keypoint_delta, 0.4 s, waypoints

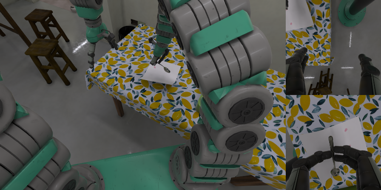R 81 590 615, -9 98 15, 65 -5 76, 1, tips 0 -11 129, 12 7 131, -12 7 131. L -176 439 502, 0 100 0, -56 0 -83, 126, tips 0 75 145, 12 -74 147, -12 -74 147. Camera 731, 0 84 55, 100 0 0

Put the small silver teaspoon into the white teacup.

R614486583487489546486489534t500502499i500497498m500498499 L500500500500500500500500500
